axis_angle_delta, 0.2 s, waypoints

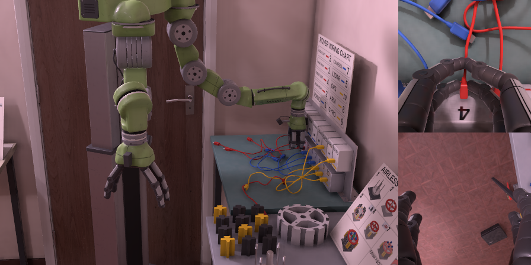R 296 -618 297, 0 0 -100, 100 7 0, 126, tips 18 -74 147, 18 74 147, -18 74 147, -18 -74 147. L 519 437 51, 1 1 -100, -42 91 0, 0, tips 18 3 144, 18 -4 145, -18 -12 146, -18 10 146. Base. Camera 847 -1629 918, -33 87 -37, 93 36 1

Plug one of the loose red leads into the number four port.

right position: 0.1 0.0 0.0; rotation: -1.00 -0.09 -0.03 0.1
left position: 0.7 0.1 0.2; rotation: 0.18 -0.97 0.17 0.6; thumb: 0.0 -2.5 -1.7; index: 0.0 3.7 -3.0; middle: 0.0 4.2 -2.9; ring: 0.0 -4.2 -3.1
base: 0.0 0.0 0.0
